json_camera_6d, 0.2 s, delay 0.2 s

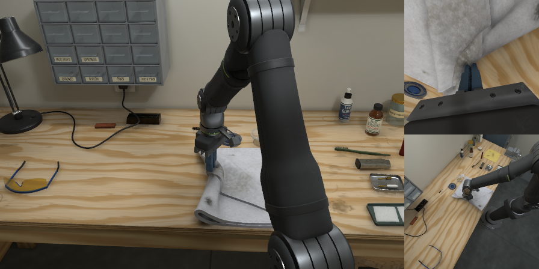R 26 96 1174, -1 85 53, -53 44 -72, 3. Camera 760, -3 -84 -54
{"arm": {"position": [0.026, 0.096, 1.174], "rotation": [0.845, 0.288, -0.450, -0.535, 0.439, -0.722], "gripper": 0.003}}

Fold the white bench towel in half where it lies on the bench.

{"arm": {"position": [0.091, 0.052, 1.181], "rotation": [0.647, 0.424, -0.634, -0.759, 0.283, -0.586], "gripper": 0.004}}
